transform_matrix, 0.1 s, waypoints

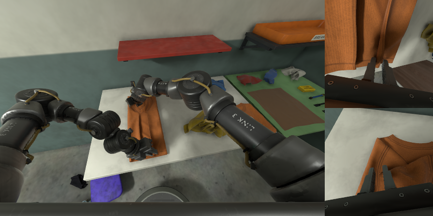R 661 190 841, 46 39 -80, 64 -77 0, 19. L 337 45 827, 11 -55 -83, 16 -81 56, 17. Base. Head 0 49. Camera 128 0 1394, 66 0 -75, 0 -100 0
right matrix: 0.610 0.643 0.463 0.661 0.514 -0.766 0.387 0.190 0.603 0.001 -0.798 0.841; gripper: 0.019
left matrix: 0.980 0.164 0.114 0.337 0.200 -0.809 -0.553 0.045 0.001 0.564 -0.826 0.827; gripper: 0.017
base: 0.000 0.000 0.000
head: -0.002 0.850

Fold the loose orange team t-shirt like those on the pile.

right matrix: 0.610 0.643 0.463 0.660 0.513 -0.766 0.387 0.191 0.604 0.002 -0.797 0.841; gripper: 0.022
left matrix: 0.980 0.169 0.108 0.337 0.200 -0.812 -0.548 0.045 -0.004 0.558 -0.830 0.827; gripper: 0.020
head: -0.005 0.849
